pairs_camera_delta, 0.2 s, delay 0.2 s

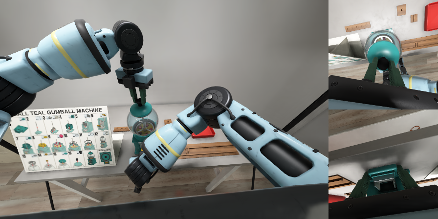R -91 246 559, -4 22 97, -100 5 -5, 64. L -97 -37 429, 0 74 67, 94 23 -25, 26. Base. Camera 576, 0 -74 -67

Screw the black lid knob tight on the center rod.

R: position x=+0 y=+1 z=+0 rotation rx=-0.1 ry=-0.1 rz=+0.0 grip=-12 | L: position x=-1 y=+1 z=+1 rotation rx=+0.0 ry=+19.2 rz=+17.3 grip=-12 | base forward=+0 left=+0 turn_left=+0.0
